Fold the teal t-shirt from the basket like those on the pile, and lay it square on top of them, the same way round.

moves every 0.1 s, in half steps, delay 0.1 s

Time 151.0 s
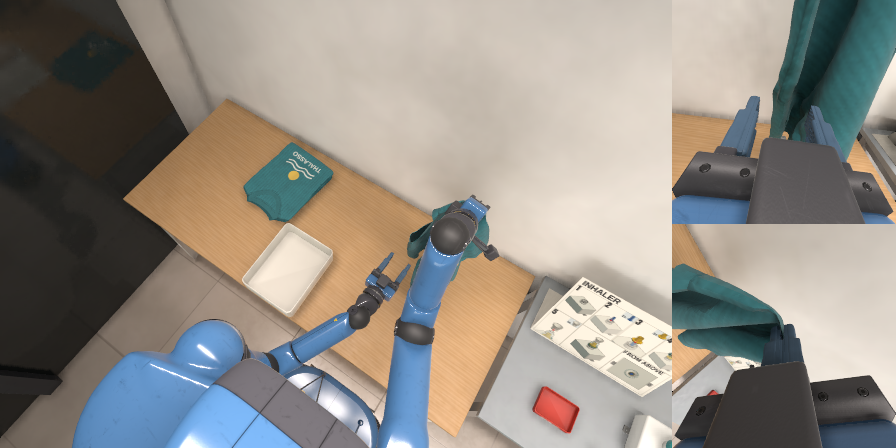C564 R588718364553562558542421545002e549753295 L553803362563504578578500437054e446810278

L528502537
L528500534
L527500532
L523500526
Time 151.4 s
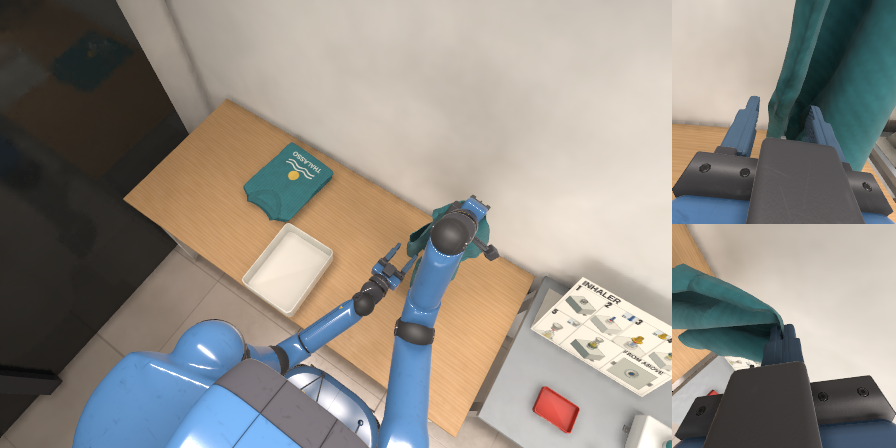C564 R588718364553562558542421545002e549753295 L560804370566504575575500434054e453809282

L515500519
L506500508
L501498502
hold
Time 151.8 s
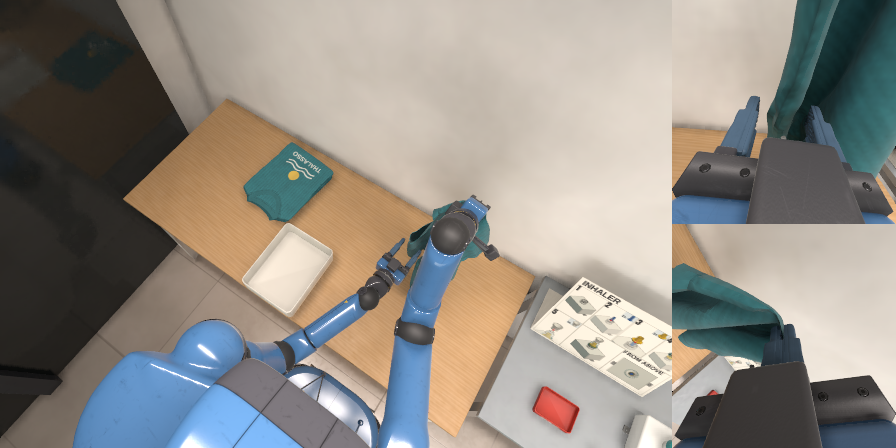C564 R588718365553562558542421545002e549753295 L563804373566504575575500434054e457808285

hold
hold
hold
L504500502500500500460
L506500505500500500460
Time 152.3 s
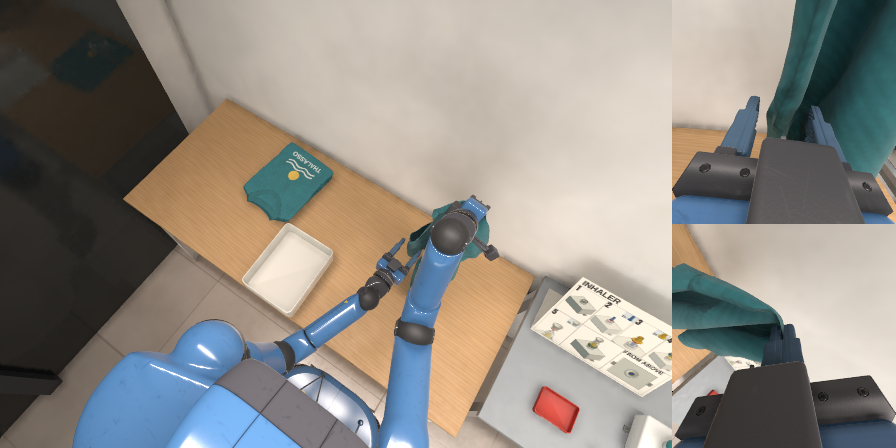C564 R588718364553562558542421545002e549753295 L563804373566504575575500434054e457808286

L503498505500500500460
hold
L499500498500500500460
L499500498500500500464
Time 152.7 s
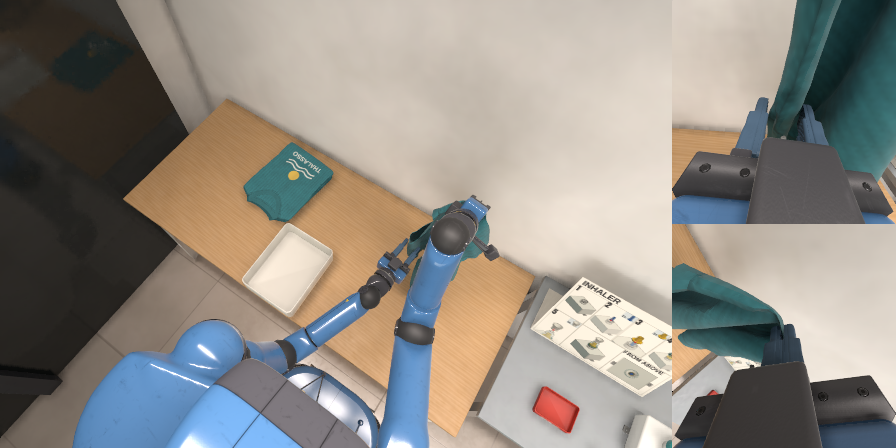C564 R588718364553562558542421545002e549753295 L564804374566504575575500434029e458808286

hold
hold
hold
hold
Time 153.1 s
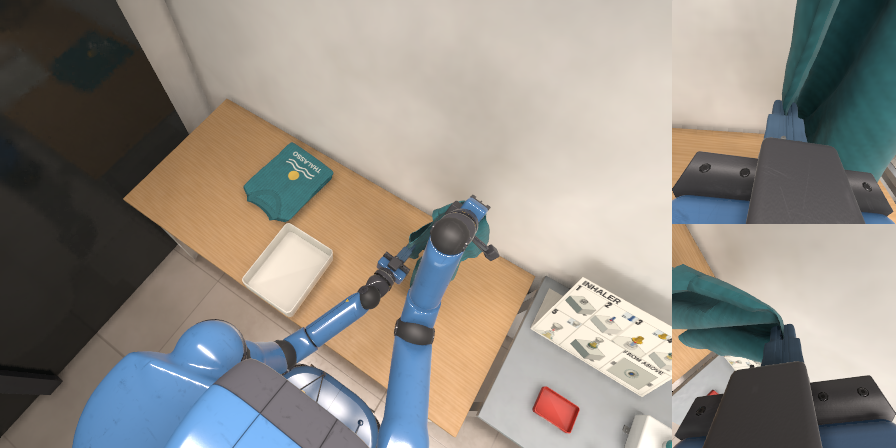C564 R588718364553562558542421545002e549753295 L563804374566504575575500434003e458808286

hold
hold
R503496493 L491488501503500505500
R506494488502500499500 L479474505506500513500
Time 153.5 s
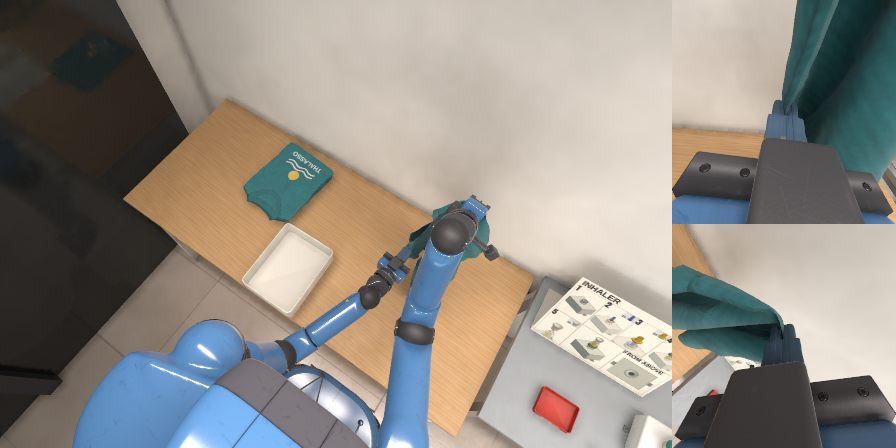C564 R588718364553562558542421545002e549753295 L563804374566504575575501434003e458808286

R510492483502498496500 L466460507509500520500
R514490478502498496500 L457452508511500524500
R515490475503498498500 L455448509513500525500
R513492474505498497500 L457448508515502526500
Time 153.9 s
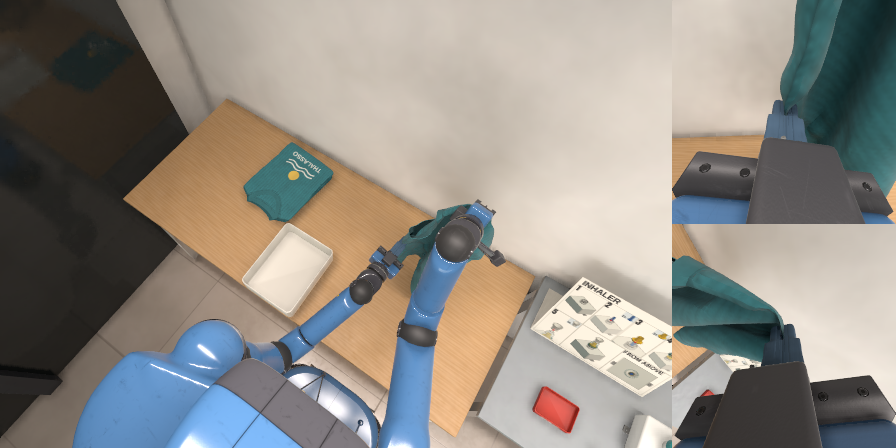C564 R591716361553560560540420544002e551754294 L555795376565509576574517435003e455809285

R513492474 L460448508516502527500
R515492475502500496500 L464448511515500529500
R511494478504498495500 L468446510514500527500
R510494479 L468446510513502525500
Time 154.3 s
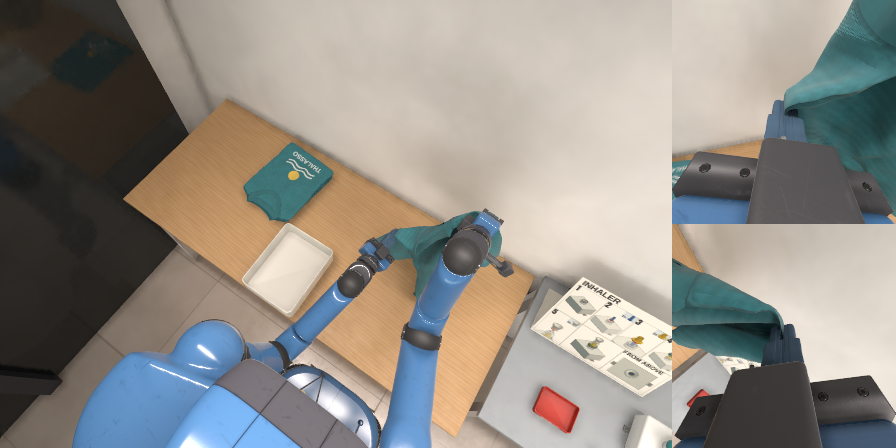C564 R594715355554556562537417542002e553756292 L547784378563513576567539437003e454809286

R510492479505498497500 L468446510513502525500
R507492478505498497500 L471444510515504526500
R507494478505498497500 L472444509515504526500
R507494478505498497500 L474444511514504527500
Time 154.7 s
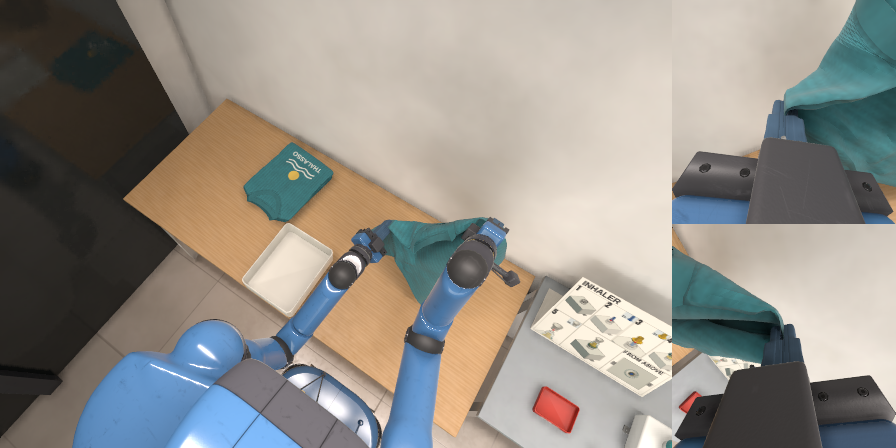C564 R596713351555553565534415540002e556758290 L540772381562517576556558441003e456808290

R505494479504498495500 L476444511514504527500
R504494478504498495500 L478444510513504525500
R504494478505498497500 L477442509513504525500
R505492479503498498500 L477442506514504527500
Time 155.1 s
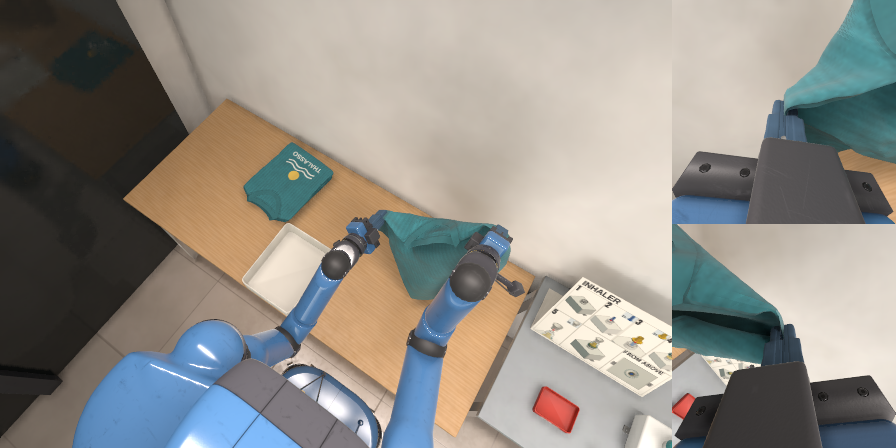C564 R597712346555549568531413538002e558761289 L535759383561522576541573446003e461805297

R505492479503498498500 L479438505514504527500
R505494479505496497500 L483436504513504525500
R507496478505496497500 L487434502513504525500
R507494478505498497500 L489432502511506526500
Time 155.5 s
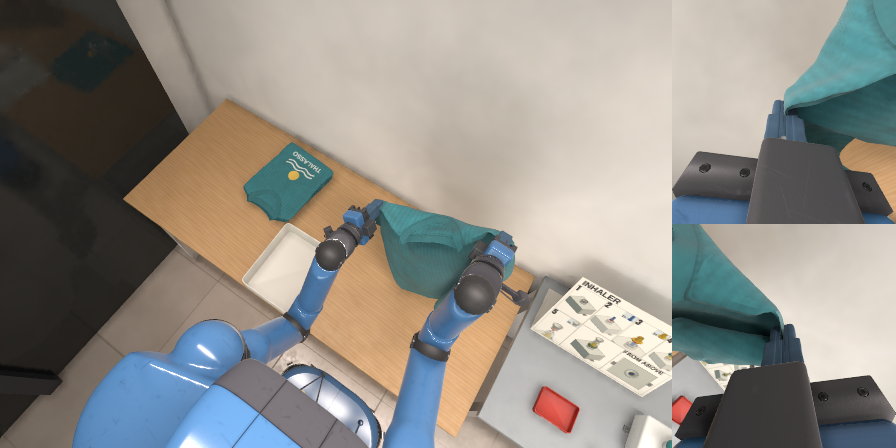C564 R598711341555545570528411536002e560762287 L531746384559526577523585453003e469800307

R508494480505498497500 L489430502511506526500
R506496481505496497500 L489428502511506526500
R504494481505496497500 L491424501509508528500
R505494479502498496500 L491420501509508528500
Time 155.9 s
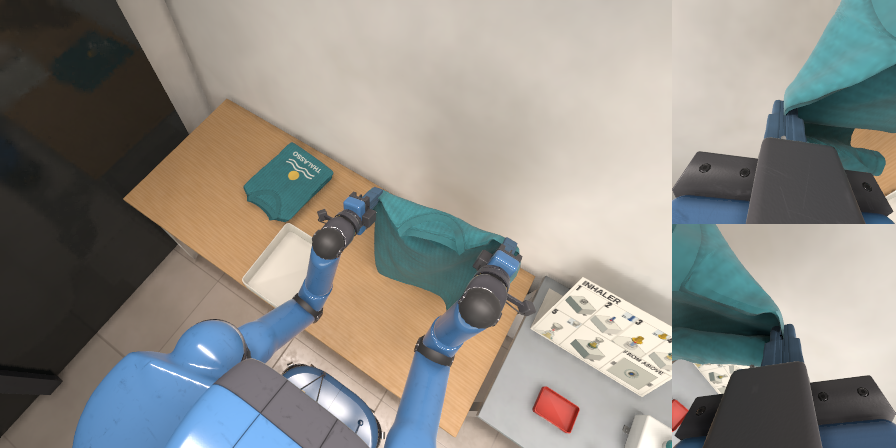C564 R600710337554542573525409533002e563765284 L529730385557531576503592460003e478790319

R505494479502498496500 L493418500511506526500
R506496481505496497500 L493422500510506525500
R506496484 L494436499508506519500
R504498488502498499500 L496456498506504513500
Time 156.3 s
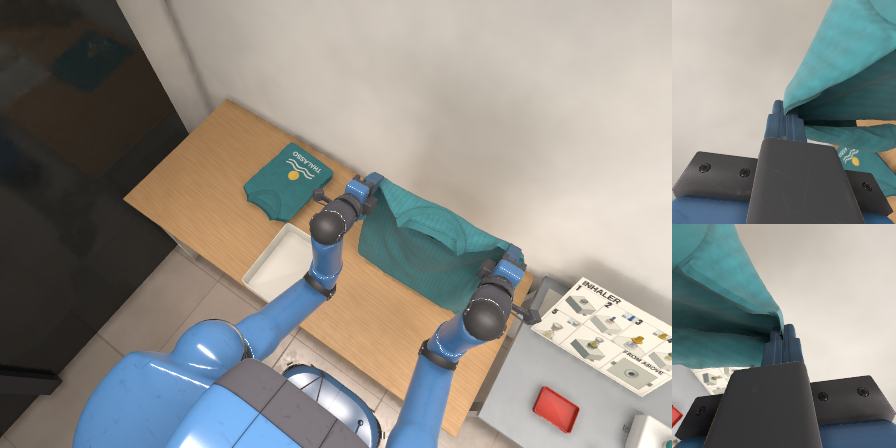C564 R601709333553538575522408531002e566766282 L527713385554536576483593467003e488773331

R499498496502500499500 L499478498503502508500
R499498498
L498498501
hold
